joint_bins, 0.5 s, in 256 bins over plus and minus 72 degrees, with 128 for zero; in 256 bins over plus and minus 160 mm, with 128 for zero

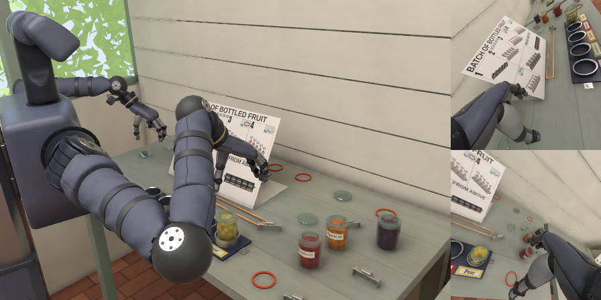R joints 51 74 -25 140 72 -95 55, 404 -284 243, 0 0 -100, 100 0 0, 96, tips 15 -12 123, 21 106 124, 4 106 125, -13 107 122, -28 104 102. L joints 84 99 -87 121 104 -52 -24, 403 378 142, 0 0 -100, -76 65 0, 79, tips 15 0 124, 24 -93 125, 6 -94 125, -10 -40 66, -21 -39 59. Torso joints 690. Base. Camera -20 -1044 700, 42 81 -40, 87 -48 -6

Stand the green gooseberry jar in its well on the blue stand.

128 128 128 128 128 128 128 255 128 128 128 128 128 128 128 128 128 128 128 128 128 128 128 125 104 132 89 129 126 126 209 128 128 128 128 128 128 128 128 128 128 128 128 128 128 128 128 128 128 128
